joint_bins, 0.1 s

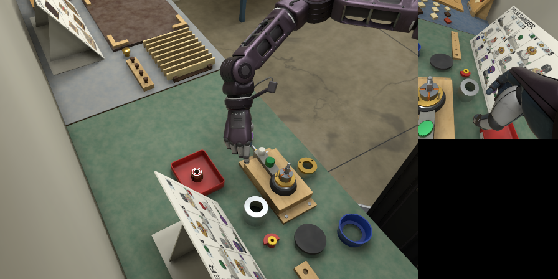R joints 88 57 -107 75 131 -50 -48, 528 -256 159, -16 13 -98, 63 77 0, 26, tips 13 13 104, 13 65 105, 5 37 62, -8 34 56, -18 33 50. Torso joints 799. Base. Camera 871 156 861, -31 -55 -78, -87 49 0

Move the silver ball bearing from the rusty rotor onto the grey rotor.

130 125 123 117 132 133 132 81 128 128 128 128 128 128 128 128 128 128 128 128 128 128 128 128 128 128 128
